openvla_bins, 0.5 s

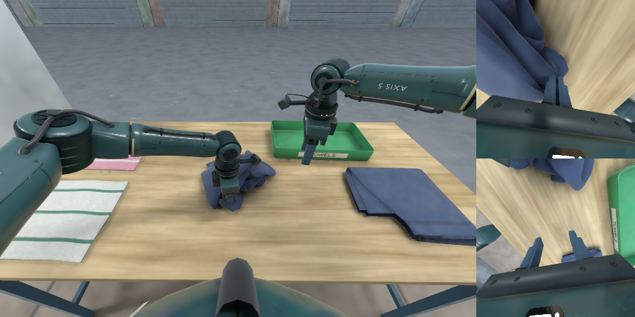R 190 -15 530, 0 74 67, 23 -65 72, 52. L -27 123 604, 1 73 68, 16 67 -72, 3. Base. Head 0 42. Camera 1346, 0 -74 -67

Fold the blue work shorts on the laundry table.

128 128 128 128 128 128 120 99 113 94 128 128 128 12 128 128 128 128 128
